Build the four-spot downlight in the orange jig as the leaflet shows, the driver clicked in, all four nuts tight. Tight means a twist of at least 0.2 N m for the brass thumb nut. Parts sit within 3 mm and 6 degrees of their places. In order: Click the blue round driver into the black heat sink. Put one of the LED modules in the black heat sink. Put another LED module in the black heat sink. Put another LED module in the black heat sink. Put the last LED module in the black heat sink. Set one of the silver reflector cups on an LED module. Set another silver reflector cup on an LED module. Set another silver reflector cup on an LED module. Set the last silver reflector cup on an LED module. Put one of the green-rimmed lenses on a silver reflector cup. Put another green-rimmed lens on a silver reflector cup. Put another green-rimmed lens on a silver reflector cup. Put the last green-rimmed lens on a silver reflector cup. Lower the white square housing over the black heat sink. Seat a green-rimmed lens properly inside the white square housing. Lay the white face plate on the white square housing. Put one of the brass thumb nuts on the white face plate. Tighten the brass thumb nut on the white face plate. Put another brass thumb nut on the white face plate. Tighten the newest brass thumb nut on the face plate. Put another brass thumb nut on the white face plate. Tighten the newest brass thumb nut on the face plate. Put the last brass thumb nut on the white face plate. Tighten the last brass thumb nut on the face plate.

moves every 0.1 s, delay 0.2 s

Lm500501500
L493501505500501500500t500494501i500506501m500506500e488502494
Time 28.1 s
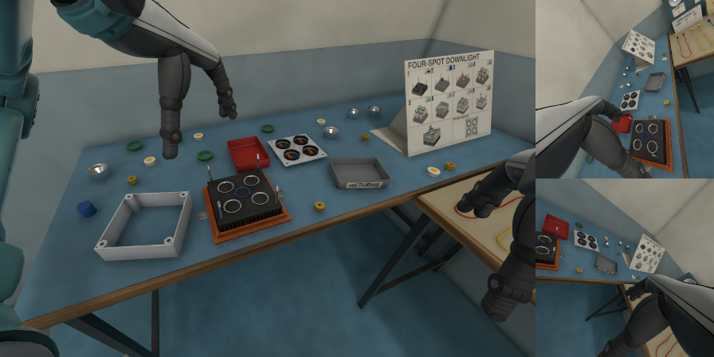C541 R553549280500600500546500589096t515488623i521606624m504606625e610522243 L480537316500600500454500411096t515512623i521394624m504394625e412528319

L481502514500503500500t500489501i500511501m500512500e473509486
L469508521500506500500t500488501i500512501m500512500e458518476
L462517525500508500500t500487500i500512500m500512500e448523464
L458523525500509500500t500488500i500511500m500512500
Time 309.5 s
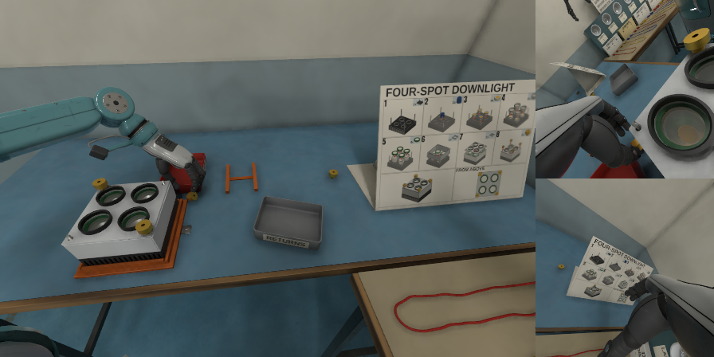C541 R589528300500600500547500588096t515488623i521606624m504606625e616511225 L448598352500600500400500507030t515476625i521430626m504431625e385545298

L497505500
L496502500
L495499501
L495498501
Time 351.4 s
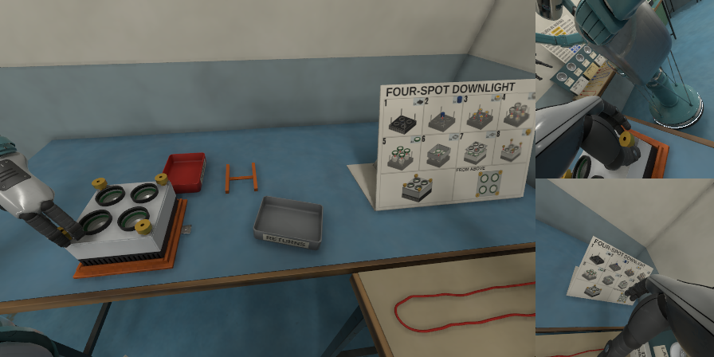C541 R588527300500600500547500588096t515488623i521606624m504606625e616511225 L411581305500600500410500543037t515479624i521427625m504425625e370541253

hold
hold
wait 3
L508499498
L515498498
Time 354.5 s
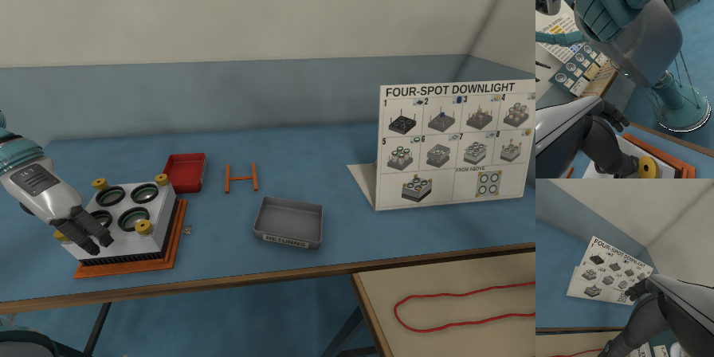C541 R588528300500600500547500588096t515488623i521606624m504606625e616511225 L424581301500600500410500544047t509483624i522421625m504421625e370541253

L482501502t506505501e500505494
L484501509t503507501
L490501514t500508501
L496501517t497508500
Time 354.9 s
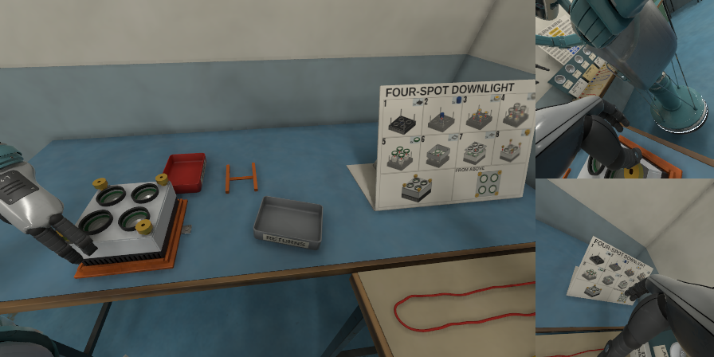C541 R588528300500600500547500588096t515488623i521606624m504606625e616511225 L419581299500600500410500543043t518479624i522421625m504421625e370542250

L505501516t496505500
L511501512t495502500
L515501504t496499500
L517500497t496496500
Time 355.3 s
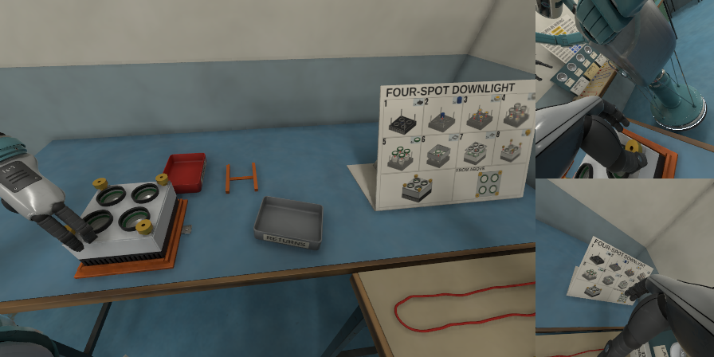C541 R589528300500600500547500588096t515488623i521606624m504606625e616511225 L418581306500600500410500543055t518491625i522421625m504421625e370542256

L515500491t499494500
L510499486t501492500
L502499483t504491500
L495500484t506493500
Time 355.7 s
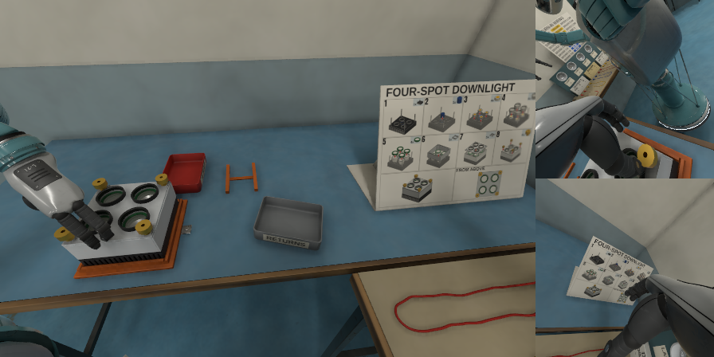C541 R589528300500600500547500588096t515488623i521606624m504606625e616511225 L424582305500600500410500543055t510491624i522421625m504421625e370541256

L488501488t507497500
L483501494t507501500
L482501502t506504501
L483501509t503507501
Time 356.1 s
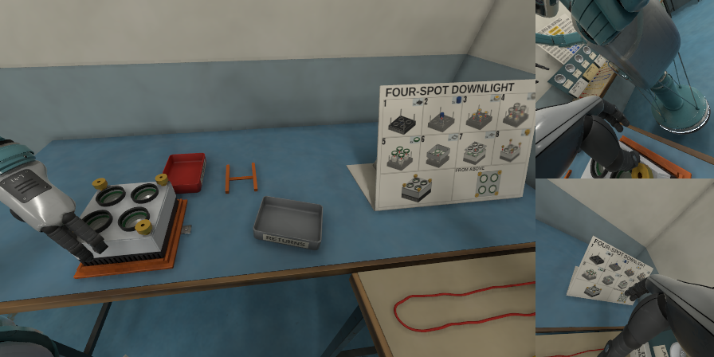C541 R588528300500600500547500588096t515488623i521606624m504606625e616511225 L421581299500600500410500544043t514479624i522421625m504421625e370541250

L489501514t500509501
L496500516t497509500
L504499514t494507500
L511499511t493504500
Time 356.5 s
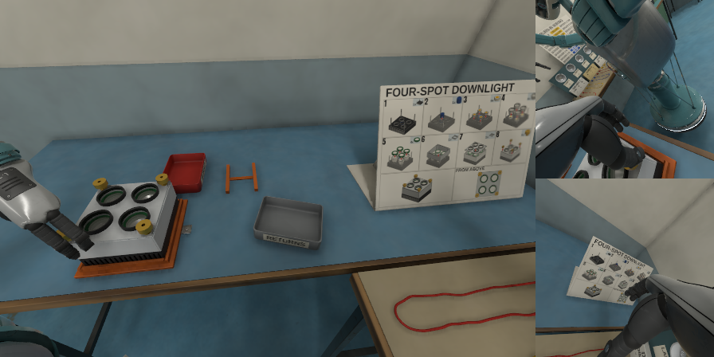C541 R589528300500600500547500588096t515488623i521606624m504606625e617511225 L416582303500600500410500543048t522484624i522421625m504421625e370541253

L516499505t493500500e501503513
L517499498t495496500
L515499491t497492500
L510499486t500490500
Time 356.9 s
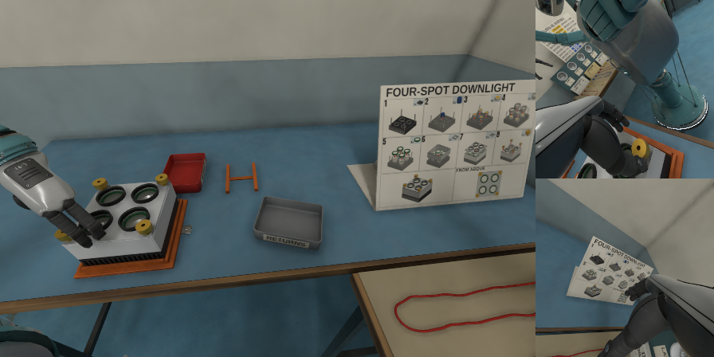C541 R589528300500600500547500588096t515488623i521606624m504606625e617511225 L421581306500600500410500543058t514494624i522421625m504421625e370541257

L503500484t503490500
L495500484t506492500
L488500489t507496500
L483501495t506500501
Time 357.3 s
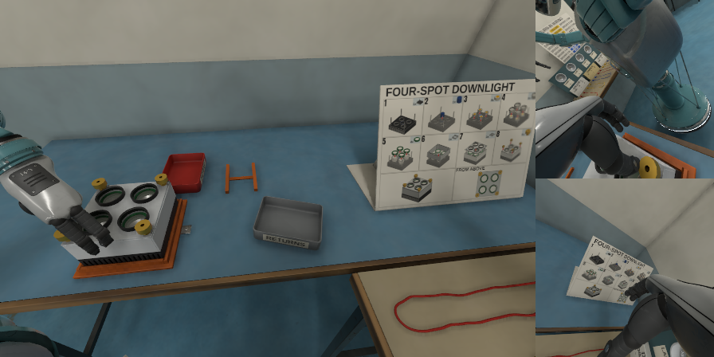C541 R588528300500600500547500588096t515488623i521606624m504606625e616511225 L424581302500600500410500544050t509486624i522421625m504421625e370541255

L483501503t504503501
L485501509t503507501
L490501514t500510501
L496500517t497511501
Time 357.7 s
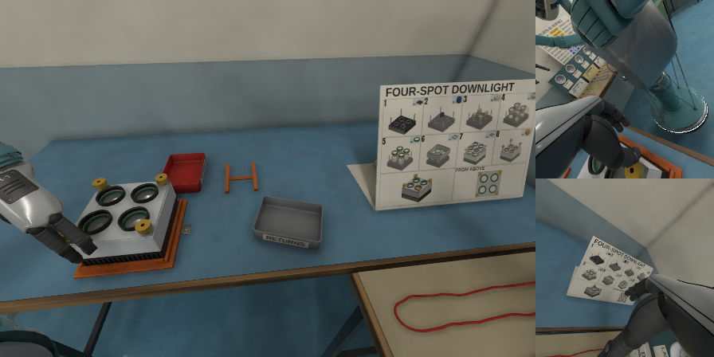C541 R588528300500600500547500588096t515488623i521606624m504606625e616511225 L418581300500600500410500543041t519477624i522421625m504421625e370541250

L505500516t494510500
L512500512t491506500
L515500505t491500500
L516500498t492495500
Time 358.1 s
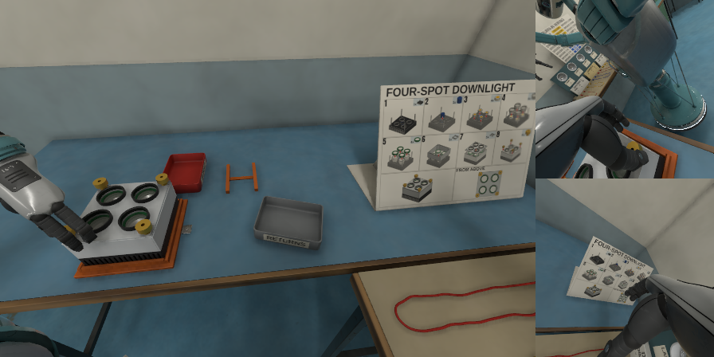C541 R588528300500600500547500588096t515488623i521606624m504606625e617511225 L417581305500600500410500543053t522489625i522421625m504421625e370541255

L515500491t496492500e500503499
L511501486t499490500e500504493
L503500483t503490500
L496500484t506492500
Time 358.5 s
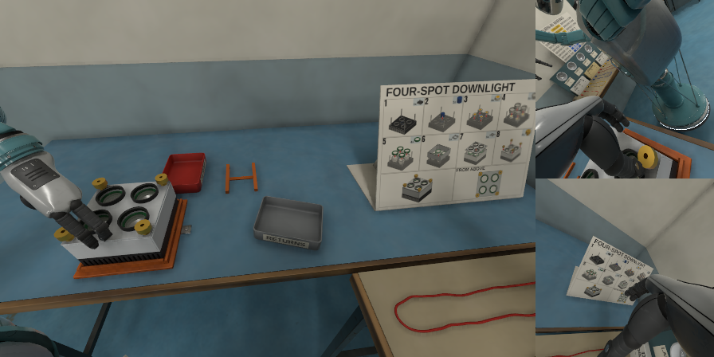C541 R588528300500600500547500588096t515488623i521606624m504606625e616511225 L423581305500600500410500543057t509493624i522421625m504421625e370541257

L489500488t508496500
L485501495t506499500
L484501503t505502500
L485501509
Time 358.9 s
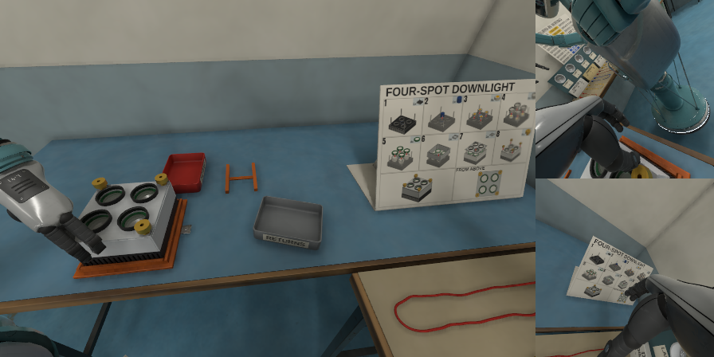C541 R588527300500600500547500588096t515488623i521606624m504606625e616511225 L422581299500600500410500544045t513481624i522421625m504421625e370542251

L486500514t501507501
L487500516t497509501
L489500513t496509501
L491500507t496504500
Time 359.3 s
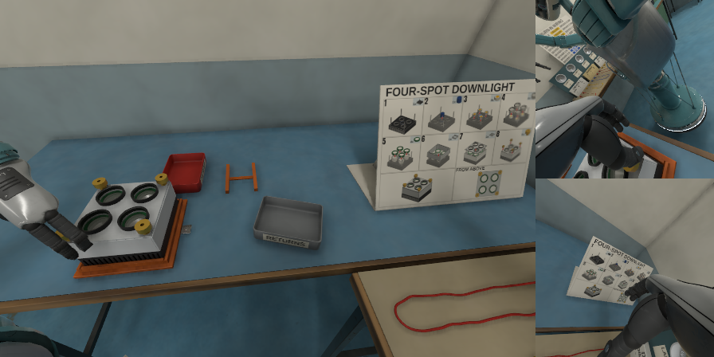C541 R588527300500600500547500588096t515488623i521606624m504606625e616511225 L416581302500600500410500543044t520480624i522421625m504421625e370541251

L494500503t498500500
L497501502
hold
Lt500499500
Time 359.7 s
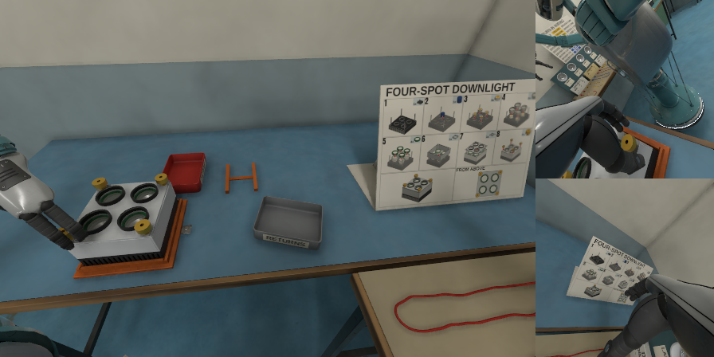C541 R588527300500600500547500588096t515488623i521606624m504606625e616511225 L412581305500600500410500543051t516487625i522421625m504421625e370541253

hold
hold
L508500498
L516499498
L519499501
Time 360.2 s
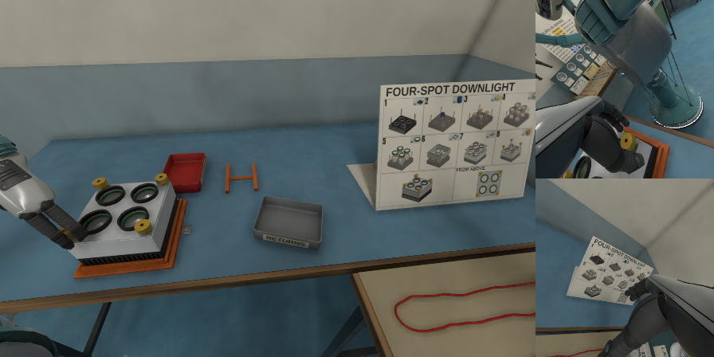C541 R588527300500600500547500588096t515488623i521606624m504606625e616511225 L413581305500600500410500543050t515486625i522421625m504421625e370541253

L517500505
L517501503
L518500497t499493499e501503508
L515499490t500491499
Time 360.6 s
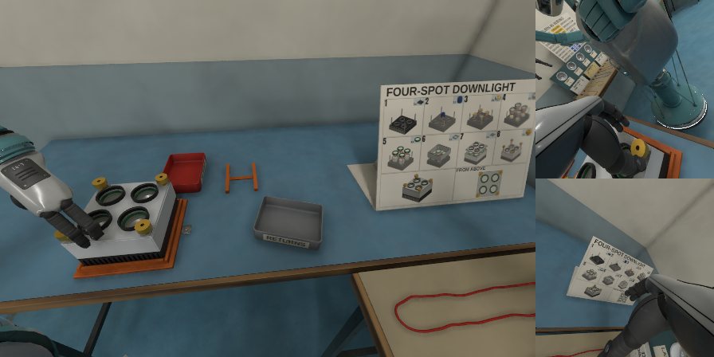C541 R588527300500600500547500588096t515488623i521606624m504606625e617511225 L419581306500600500410500543056t515492625i522421625m504421625e371541256

L510499485t503490500
L502500482t505492500
L495500484t504496500
L489500490t501502500
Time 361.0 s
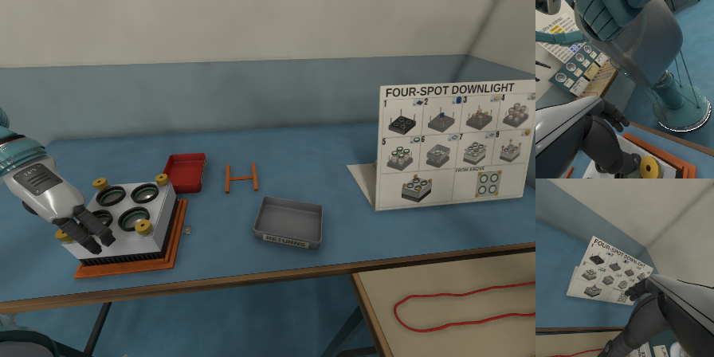C541 R589528300500600500547500588096t515488623i521606624m504606625e616511225 L424581301500600500410500543047t514483624i522421625m504421625e370542254

L486500496t500504500
L484500502499500500500
L484500508t499505501
L488500515t498507501
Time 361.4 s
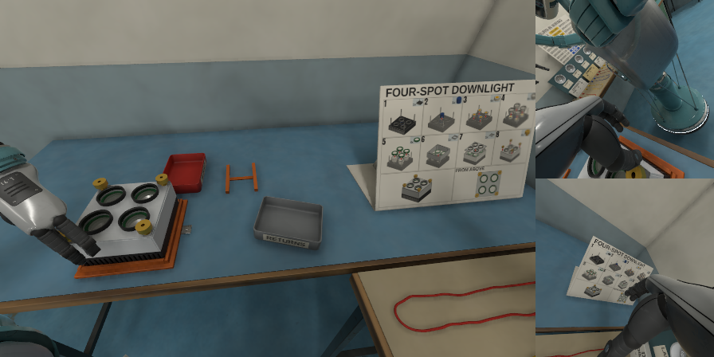C541 R589528300500600500547500588096t515488623i521606624m504606625e616511225 L420581299500600500410500543045t516481624i522421625m504421625e370542250

L494501518t496508501
L504501518
L513500515t494503500
L518499507t496499500
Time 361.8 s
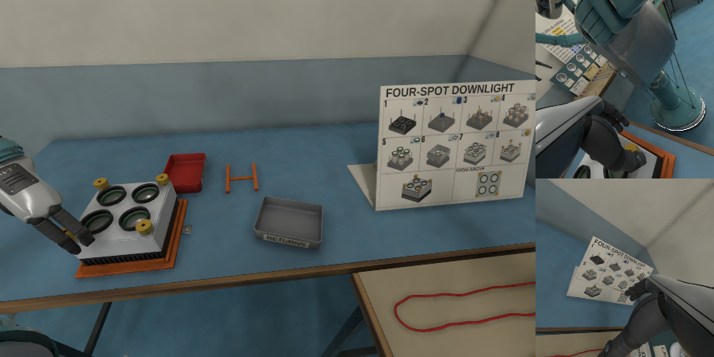C541 R589528300500600500547500588096t515488623i521606624m504606625e617511225 L416582304500600499410500543052t518488625i522421625m504421625e370541253

L518500499
L515500491t500496499e500505499
L510500485t501496499e499504489
L502500482t503496500e499502483
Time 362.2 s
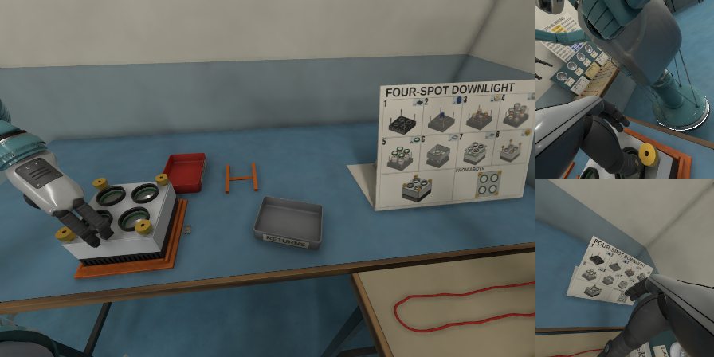C541 R589528300500600500547500588096t515488623i521606624m504606625e616511225 L423581306500600499410500543053t512489625i522421625m504421625e370541259

L494499482t503498500
L486499487t505500500
L483500494t503501500
L482500503
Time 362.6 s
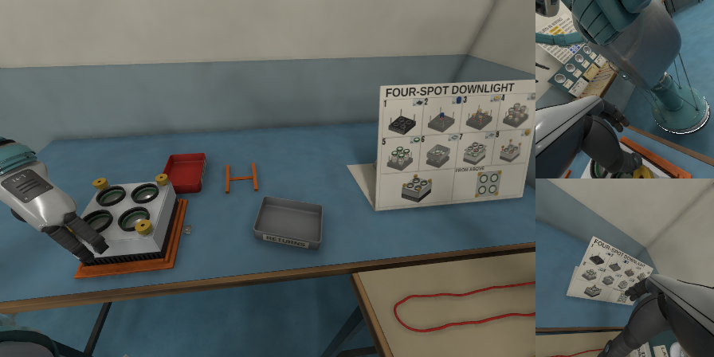C541 R589528300500600500547500588096t515488623i521606624m504606625e616511225 L423581299500600500410500543048t514484624i522421625m504421625e370542253

L485500510
L491500515t499501500
L498500518
L506500518
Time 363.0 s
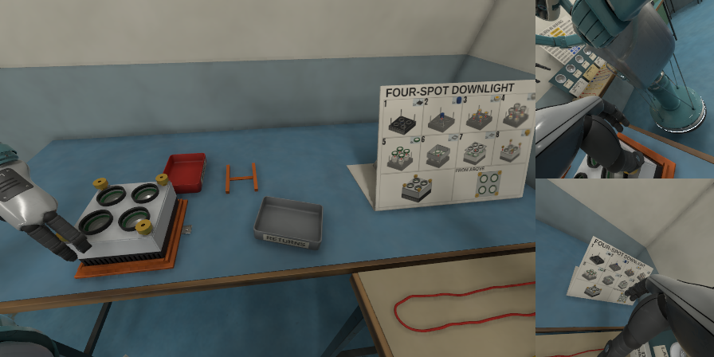C541 R589528300500600500547500588096t515488623i521606624m504606625e616511225 L416581301500600499410500543049t517485624i522421625m504421625e370542250

L513501514t496499500
L518501506
L519500497t496495500
L516499489
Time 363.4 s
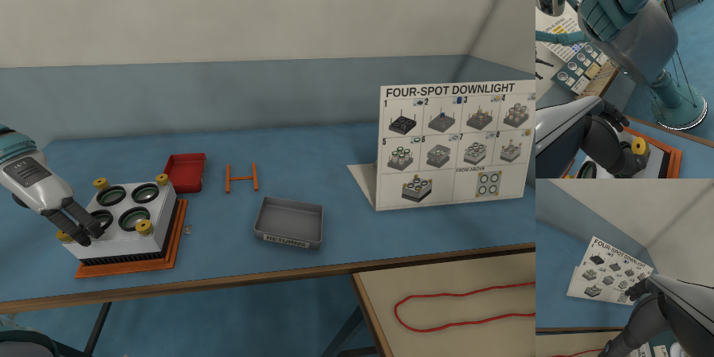C541 R589528300500600500547500588096t515488623i521606624m504606625e617511225 L419581307500600499410500543054t515490624i522421625m504421625e370541257

L511499484t501495500
L503500482t502497500e499504483
L494500483t503499500e500504481
L487500488t502501500e500503481
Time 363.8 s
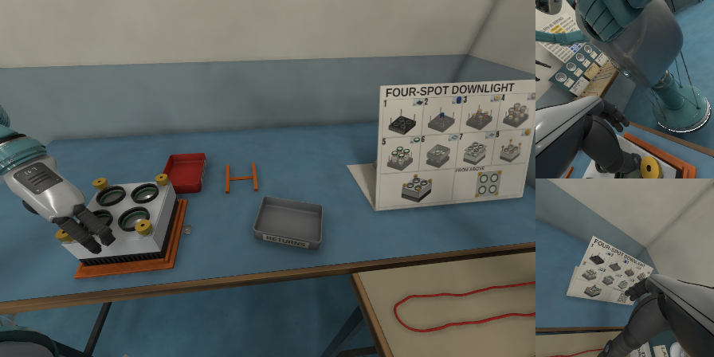C541 R589528300500600500547500588096t515488623i521606624m504606625e616511225 L424581303500600500410500543048t512484624i522421625m504421625e370541257

L483500494t501502500
L482500502
L483500510
L487500516
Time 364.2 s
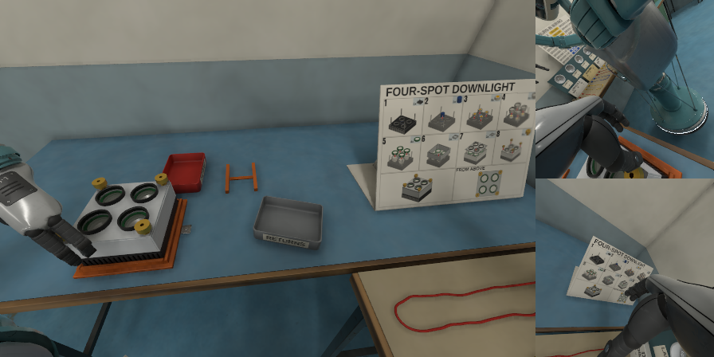C541 R588527300500600500547500588096t515488623i521606624m504606625e616511225 L419581298500600500410500543048t515484624i522421625m504421625e370542249

L490500517t500502500
L491500513t499502500
L490500507t500501500
L493501503
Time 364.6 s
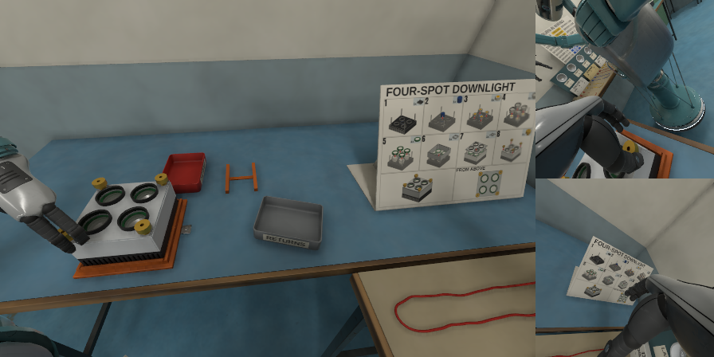C541 R588527300500600500547500588096t515488623i521606624m504606625e616511225 L413581304500600499410501543050t515486624i522421625m504421625e370541252

Lt500499500
L500501500
hold
hold
L503500502t500497500i500503500m500502500
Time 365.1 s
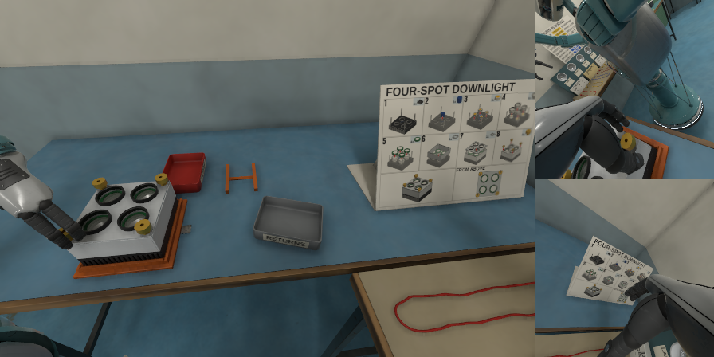C541 R588527300500600500547500588096t515488623i521606624m504606625e616511225 L411581305500600499410500543050t515486624i522421625m504421625e370541253

L505501505t500495500i500505500m500505500
Lt500495500
Lt500496500i500505500m500504500
Lt500496500i500505500m500504500
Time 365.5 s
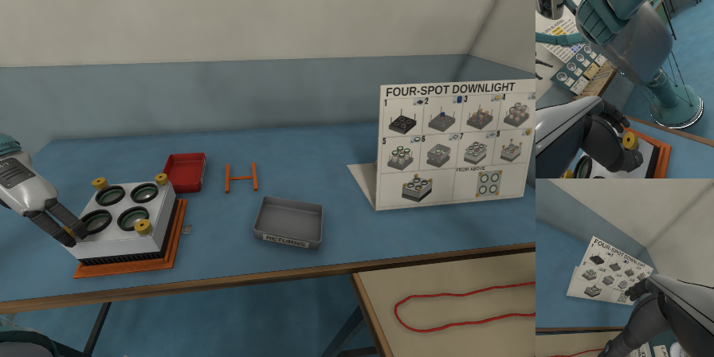C541 R588527300500600500547500588096t515488623i521606624m504606625e616511225 L412581306500600499410500543042t515482624i521425625m504425625e370541255

Li500505500m500504500
Lt500496500i500505500m500504500
Lt500496500i500505500m500504500
Lt500496500i500505500m500504500
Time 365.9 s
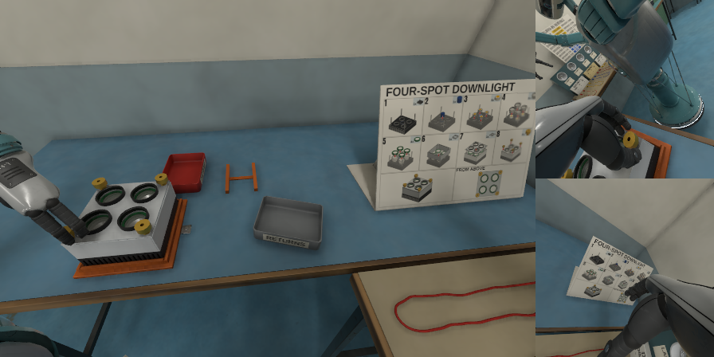C541 R588527300500600500547500588096t515488623i521606624m504606625e616511225 L412581306500600499410500543033t515478624i521431625m504429625e370541255

Lt500496500i500505500m500504500
Lt500496500i500505500m500504500
Lt500496500i500505500m500504500
Lt500501500i500501500m500504500
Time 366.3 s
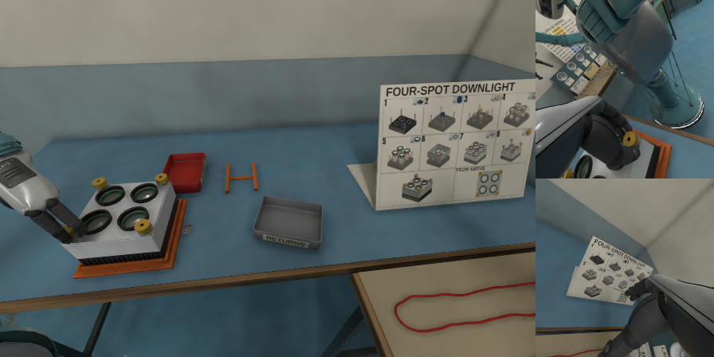C541 R588527300500600500547500588096t515488623i521606624m504606625e616511225 L412581306500600499410500543023t516474624i521437626m504434625e370541255

L500500500500501500500m500504501
L500500500500508500500m500504500
L500500500500516500500m500505500
L501500501500520500500m500506500
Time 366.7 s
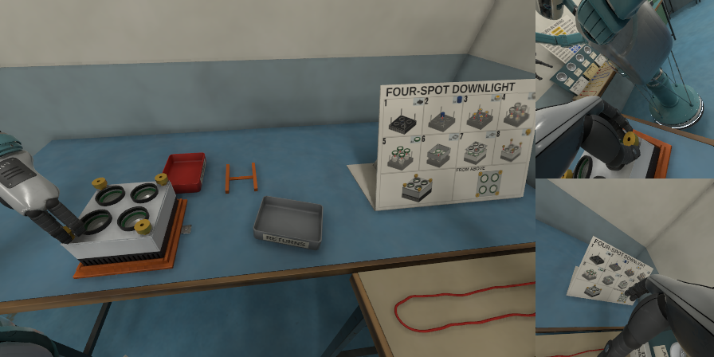C541 R588527300500600500547500588096t515488623i521606624m504606625e616511225 L412581306500600500411500545022t515475624i522437626m504438626e370541255

L500500501500520500500t500498500i500502500m500501500
L500500500500520500500t500490498i499507498m500502498
L500501500500519500500t501482495i499513496m501504497
L500501500500519501500e502492513
